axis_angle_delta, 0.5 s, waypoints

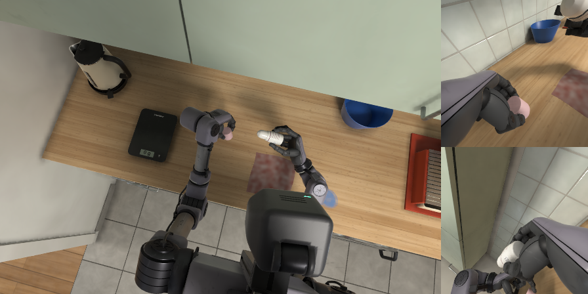R 495 -15 1149, 1 97 25, 99 -5 16, 33, tips 16 22 124, 23 70 126, 5 70 125, -12 43 56, -28 40 51. L 512 159 1022, -25 -26 -93, -90 41 12, 30, tips 16 -24 124, 22 -69 125, 5 -68 125, -12 -43 56, -28 -40 50. Base. Camera 187 104 2094, 24 6 -97, 24 -97 0

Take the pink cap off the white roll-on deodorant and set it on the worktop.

right position: 0.6 0.3 -0.9; rotation: 0.23 0.90 0.37 33.8; gripper: 1.8; thumb: 0.3 3.8 -1.4; index: -0.2 -2.1 -0.7; middle: 0.0 -1.9 -0.8; ring: 0.0 0.0 0.0; little: 0.0 0.0 0.0
left position: 0.7 1.3 -5.4; rotation: 0.49 -0.62 -0.61 25.5; gripper: 1.5; thumb: 0.3 -3.5 -1.3; index: -0.2 1.9 -0.7; middle: 0.0 1.6 -0.6; ring: 0.0 0.0 0.0; little: 0.0 0.0 0.0
